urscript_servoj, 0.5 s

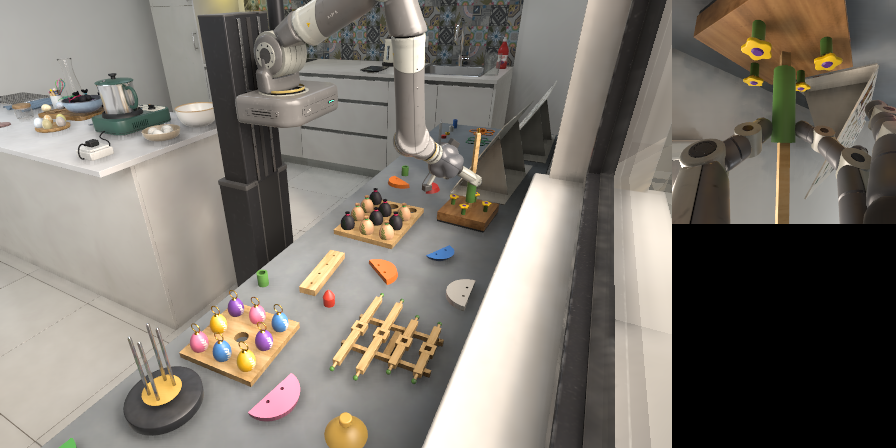R joints 6 57 9 122 -38 -56 -77, 586 205 939, 47 67 -57, -81 59 2, 23, tips 0 -25 176, 30 98 176, 0 22 178, -30 95 176. Torso joints 921. Base. Camera 840 -1044 1451, -45 76 -48, 87 49 -3
servoj([0.1019, 0.9911, 0.1545, 2.1296, -0.6690, -0.9799, -1.3510])
rq_move(216)
set_thumb([0.000, -0.025, 0.176])
set_index([0.030, 0.098, 0.176])
set_middle([0.000, 0.022, 0.178])
set_ring([-0.030, 0.095, 0.176])
set_torso([0.921])
set_base([0.000, 0.000, 0.0000])

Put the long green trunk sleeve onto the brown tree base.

servoj([0.0984, 1.0321, 0.1501, 2.1068, -0.6552, -0.9916, -1.3675])
rq_move(241)
set_thumb([0.000, -0.020, 0.174])
set_index([0.030, 0.097, 0.176])
set_middle([0.000, 0.013, 0.175])
set_base([0.000, 0.000, -0.0001])
